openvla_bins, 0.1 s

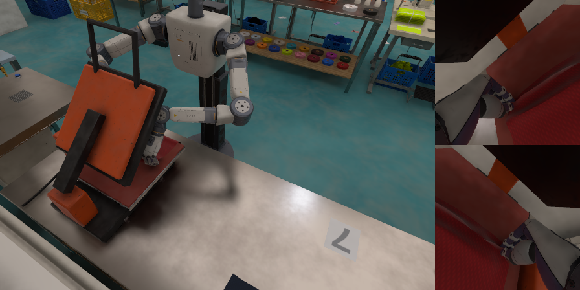R -508 -23 1139, -2 68 73, -49 63 -60, 0, tips 15 41 124, 21 52 126, 4 47 125, -13 47 121, -28 49 109. L -292 69 1058, -2 68 73, 49 -63 60, 0, tips 15 -43 125, 22 -53 127, 3 -48 125, -12 -47 122, -27 -49 109. Base. Camera 1712, 2 -68 -73

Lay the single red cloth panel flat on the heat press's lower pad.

128 128 128 128 128 128 0 128 128 128 128 128 128 128 128 128 128 128 128 128 128 128 128 128 128 128 128 128 0 128 128 128 128 128 128 128 128 128 128 128 128 128 128 128 128 128 128
